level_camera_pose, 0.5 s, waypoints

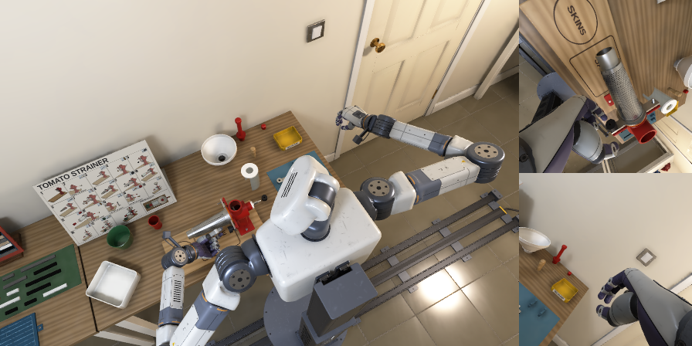R 251 1145 886, -23 93 30, -56 -38 73, 8, tips 15 35 125, 23 59 125, 6 59 125, -10 40 66, -22 39 60. L -249 1268 482, 77 9 63, 13 -99 -3, 29, tips 16 -17 124, 15 -77 125, 6 -44 71, -10 -41 63, -21 -39 57. Base. Camera 2270, -6 86 51, 100 7 0
R563786471477593530444462573008t500500500i500500500m500500500r500500500l500500500 L438817370577509563513401497029t500500500i500500500m500500500r500500500l500500500 B500500500

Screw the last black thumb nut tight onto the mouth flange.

R563786472477593530444462574009i501500500 L438800382588539528547419465028t499500500m500501503r500500502l500500503
